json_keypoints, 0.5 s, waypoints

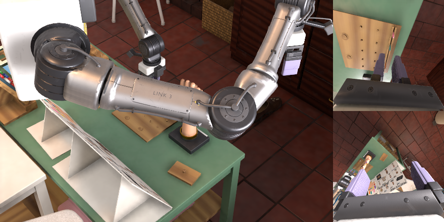R 590 -122 560, 0 0 -100, 0 -100 0, 94. L 293 363 109, -2 1 -100, 81 58 -1, 20. Camera 157 -1083 1350, 9 71 -69, 99 -14 -2
{"right": {"points": [590.3, -121.9, 679.8, 590.4, -65.0, 559.7, 590.4, -179.0, 559.8]}, "left": {"points": [295.1, 361.4, 228.8, 309.3, 374.7, 108.7, 277.0, 351.6, 108.9]}}

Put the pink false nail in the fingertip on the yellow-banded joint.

{"right": {"points": [590.4, -121.6, 679.7, 590.4, -64.7, 559.7, 590.5, -178.7, 559.8]}, "left": {"points": [279.9, 389.3, 184.6, 295.6, 400.5, 64.5, 263.4, 377.5, 64.7]}}
